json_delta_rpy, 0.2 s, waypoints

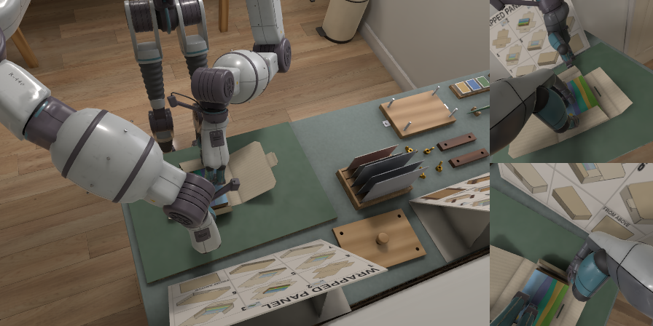R 696 -67 49, -61 4 -79, 79 2 -61, 0, tips 30 54 100, 26 61 154, 9 55 93. L 554 -17 57, -9 -10 -99, -100 -2 10, 31, tips 21 -32 153, 30 -84 155, 6 -83 154. Base. Camera 1028 -133 940, -46 22 -86, 30 95 8

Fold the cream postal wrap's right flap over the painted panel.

{"right": {"position": {"x": -1.3, "y": 0.6, "z": -1.0}, "rotation": {"roll": 0.0, "pitch": 0.4, "yaw": 0.1}, "thumb": {"thumb_x": 0.1, "thumb_y": 0.7, "thumb_z": -0.4}, "index": {"index_x": 0.0, "index_y": -0.9, "index_z": 0.0}, "middle": {"middle_x": -0.2, "middle_y": -0.1, "middle_z": 0.0}}, "left": {"position": {"x": -0.7, "y": 0.4, "z": -7.9}, "rotation": {"roll": -0.4, "pitch": 0.6, "yaw": -0.2}, "grip": 0.32, "thumb": {"thumb_x": -0.2, "thumb_y": 1.2, "thumb_z": 0.3}, "index": {"index_x": 0.0, "index_y": 0.1, "index_z": 0.0}, "middle": {"middle_x": -1.0, "middle_y": -12.3, "middle_z": 5.0}}, "base": {"forward": -0.1, "left": 0.4, "turn_left": 0.1}}
